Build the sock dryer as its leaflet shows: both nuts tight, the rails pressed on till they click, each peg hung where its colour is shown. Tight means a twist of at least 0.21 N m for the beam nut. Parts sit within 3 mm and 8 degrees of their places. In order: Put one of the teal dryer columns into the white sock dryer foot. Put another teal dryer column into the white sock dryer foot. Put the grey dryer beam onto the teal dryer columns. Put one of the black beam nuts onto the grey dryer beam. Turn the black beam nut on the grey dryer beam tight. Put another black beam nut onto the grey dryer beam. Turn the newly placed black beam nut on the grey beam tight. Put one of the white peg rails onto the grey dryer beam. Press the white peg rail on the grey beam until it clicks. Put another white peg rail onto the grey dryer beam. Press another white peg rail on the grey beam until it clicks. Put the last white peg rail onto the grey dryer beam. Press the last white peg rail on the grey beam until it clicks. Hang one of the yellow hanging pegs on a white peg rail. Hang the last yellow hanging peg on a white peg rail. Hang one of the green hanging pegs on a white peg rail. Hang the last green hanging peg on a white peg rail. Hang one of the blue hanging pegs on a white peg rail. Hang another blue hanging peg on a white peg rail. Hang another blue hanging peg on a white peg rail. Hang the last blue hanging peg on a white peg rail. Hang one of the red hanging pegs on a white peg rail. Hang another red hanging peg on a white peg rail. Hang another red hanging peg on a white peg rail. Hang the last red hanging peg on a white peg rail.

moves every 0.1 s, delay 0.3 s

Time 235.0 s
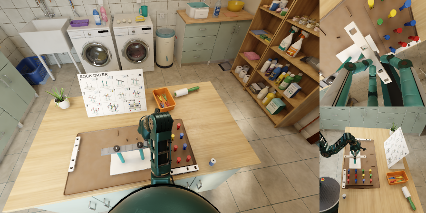C549 R493656332500600500564500423017t500491653i526515653m490506653e504645272 E505549

Rt500502499i496498500m504498498
R500501501i499499502
R500502501i501500503
R500504501i498499501m504498499
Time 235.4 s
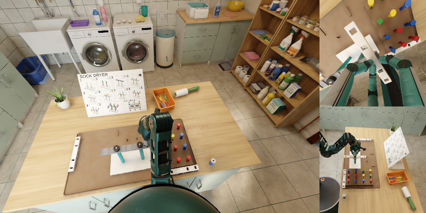C549 R493656332500600500563500423005t500495652i517510650m493504653e504645272 E505549

R500506500i496497500
R500506500i495497500
R500505500
Ri495497500
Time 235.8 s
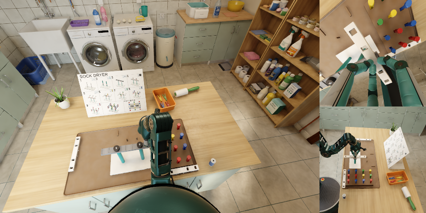C549 R493657332500600500563500423007t500493653i518510653m492504654e504645272 E505549

Ri495497500
Ri495497500
Ri495497500
R501502500i495497500
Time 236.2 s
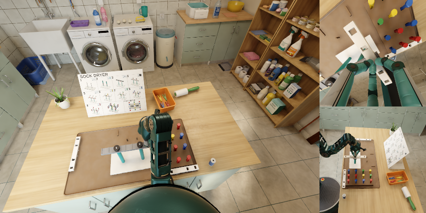C548 R493657333500600500563500423003t500493654i513507653m493504654e504645272 E505549

R501497501t500505497i495497497m506496496
R496493501t500515491i483490488m519489487
R487489500500499500500t500524485i474485478m529483477
R474488498500497500500t500522486i475486480m528484478
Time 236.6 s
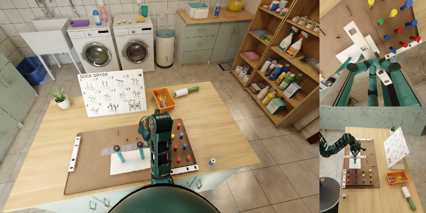C549 R493657333500600500563500423000t500493654i508505654m493504654e504645272 E505549

R459487498500495500500t500511492i486492489m516491487
R448486498500494500500t500500498i498499498m502499497
R443488499500492500500t500490500i508505501m492505500
R442491500500491500500t500495500i504502501m496502500
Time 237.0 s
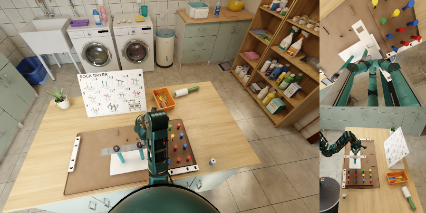C549 R488653332500600500565500424000t500494653i506504652m494503653e502644274 E505549

R441494498500489501500t500491501i507504501m493504500
R440499494500486501500t500496500i503502500m496502500
R442506490500483501500t500492500i507504500m492505500
R444513489501480501500t500497500i503502500m496502500
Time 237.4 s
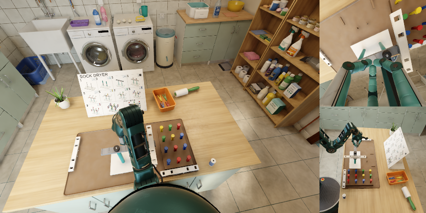C549 R462648332501600500574499433008t500487652i511506652m490506652e489640280 E505549

R446520489501478501500t500493500i507504500m493504500
R446525489500478501500t500496500i504502500m496502500
R446530489500480501500t500492500i508505500m493504500
R447532491500481501500t500497500i504502500m497502500
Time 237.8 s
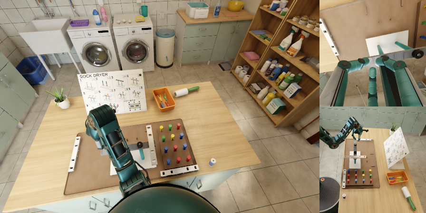C549 R441651329501600500587500451022t500480652i516509652m483510652e481638280 E505549

R448533493500482501500t500493500i507504500m493504500
R449533494500482501500t500493500i507504500m493504500
R449534494501483502500
R452533495501484502500
